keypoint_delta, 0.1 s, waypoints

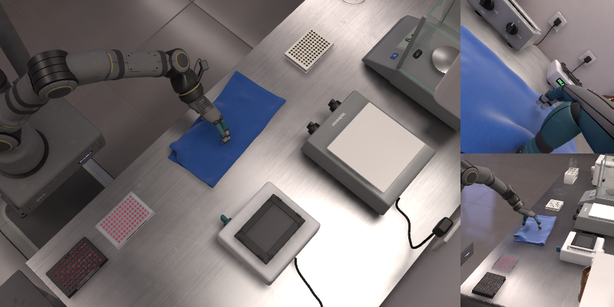R -25 1374 659, 13 98 -14, 64 -20 -75, 81, tips 12 -12 103, 18 85 105, 3 85 105. Camera 2295, 1 92 39, 100 -1 0

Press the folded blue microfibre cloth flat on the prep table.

R496501504507500496493500496t500505502i500499500m500497500
